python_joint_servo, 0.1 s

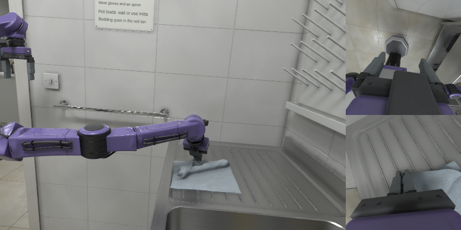R joints 143 87 42 31 91 78 -67, 387 -868 915, 59 -18 -79, -29 -96 0, 10. L joints 149 -11 65 47 28 -138 107, 416 -79 1195, 0 0 -100, 0 -100 0, 94. Torso joints 627. Camera -516 -788 1302, 97 4 -23, 6 -100 7
right.servo_j([2.488, 1.525, 0.737, 0.548, 1.587, 1.354, -1.165])
right.gripper.move(0.010)
left.servo_j([2.596, -0.189, 1.128, 0.814, 0.485, -2.412, 1.868])
left.gripper.move(0.094)
torso.move(0.627)

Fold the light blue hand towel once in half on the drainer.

right.servo_j([2.384, 1.473, 0.712, 0.468, 1.744, 1.340, -1.214])
right.gripper.move(0.014)
left.servo_j([2.594, -0.194, 1.127, 0.806, 0.489, -2.417, 1.870])
